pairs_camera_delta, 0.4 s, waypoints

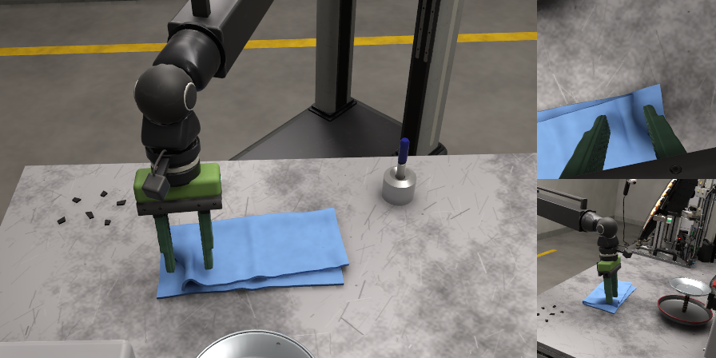R -113 115 933, 5 85 52, -100 8 -4, 42. Camera 756, -4 -73 -68

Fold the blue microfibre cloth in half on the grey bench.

position x=-1 y=-17 z=-16 rotation rx=+0.0 ry=+0.1 rz=+0.1
